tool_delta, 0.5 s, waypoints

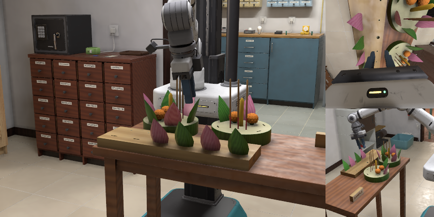R 73 229 1107, 16 96 22, 27 -26 93, 28. Base. Camera 388, 0 23 97, 100 1 0

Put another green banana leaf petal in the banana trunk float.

R508443498491505520500 B500500500
